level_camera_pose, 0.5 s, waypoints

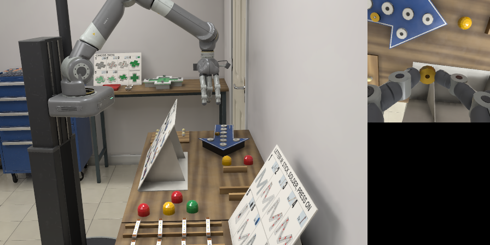R 96 422 1861, -1 100 -3, 9 -3 -100, 19, tips 0 -24 175, 30 96 176, 0 18 178, -30 95 176. Base. Camera 700, -1 28 96, 100 3 0
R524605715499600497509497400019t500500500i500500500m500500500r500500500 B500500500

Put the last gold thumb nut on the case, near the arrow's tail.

R543629756501600497545497411004t500511496m500484494
